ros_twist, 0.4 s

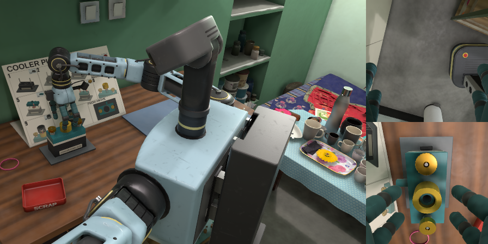R 577 -160 134, 0 0 -100, -92 40 0, 56, tips 19 -36 131, 19 36 131, -19 36 131, -19 -37 131. L 337 472 221, 0 0 -100, 0 -100 0, 112, tips 19 66 131, 19 -66 131, -19 -66 131, -19 66 131. Base. Camera -160 576 811, 32 -78 -55, -89 -44 11

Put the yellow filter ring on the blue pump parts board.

right_twist: {linear: {x: 0.000, y: 0.003, z: -0.052}, angular: {x: 0.00, y: 0.00, z: 0.00}}
right_gripper: {position: 0.056}
right_thumb: {thumb_x: 0.000, thumb_y: 0.000, thumb_z: 0.000}
right_index: {index_x: 0.000, index_y: 0.000, index_z: 0.000}
right_middle: {middle_x: 0.000, middle_y: 0.000, middle_z: 0.000}
right_ring: {ring_x: 0.000, ring_y: 0.000, ring_z: 0.000}
left_twist: {linear: {x: 0.000, y: 0.000, z: 0.000}, angular: {x: 0.00, y: 0.00, z: 0.00}}
left_gripper: {position: 0.112}
left_thumb: {thumb_x: 0.000, thumb_y: 0.000, thumb_z: 0.000}
left_index: {index_x: 0.000, index_y: 0.000, index_z: 0.000}
left_middle: {middle_x: 0.000, middle_y: 0.000, middle_z: 0.000}
left_ring: {ring_x: 0.000, ring_y: 0.000, ring_z: 0.000}
cmd_vel: {linear: {x: 0.000, y: 0.000}, angular: {z: 0.000}}
